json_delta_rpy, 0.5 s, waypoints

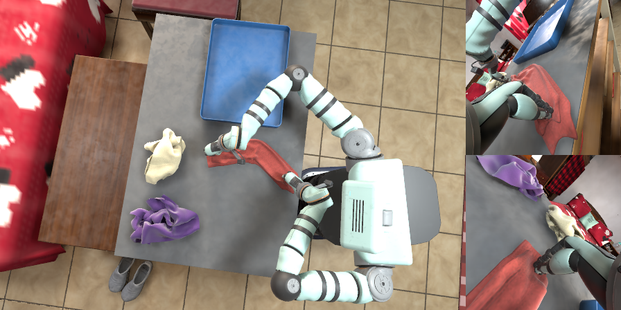R 649 -238 817, 0 0 -100, 99 11 1, 0, tips 12 37 105, 19 40 105, 4 38 105. L 359 -120 816, 0 0 -100, -71 70 0, 0, tips 11 -37 105, 19 -39 104, 4 -40 105. Base. Camera 578 -80 2034, 0 -12 -99, -100 4 0

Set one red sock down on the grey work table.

{"right": {"position": {"x": 3.7, "y": 1.0, "z": -0.5}, "thumb": {"thumb_x": 1.7, "thumb_y": 13.2, "thumb_z": -4.5}, "index": {"index_x": -2.2, "index_y": -8.6, "index_z": -3.5}, "middle": {"middle_x": 0.3, "middle_y": -3.9, "middle_z": -2.2}}, "left": {"position": {"x": -3.4, "y": 2.4, "z": -0.8}, "rotation": {"roll": 0.2, "pitch": 0.2, "yaw": -0.8}, "thumb": {"thumb_x": 3.2, "thumb_y": -12.7, "thumb_z": -4.1}, "index": {"index_x": -1.4, "index_y": 7.9, "index_z": -3.0}, "middle": {"middle_x": 0.1, "middle_y": 4.4, "middle_z": -1.8}}, "base": {"forward": 0.2, "left": 0.3, "turn_left": 0.0}}
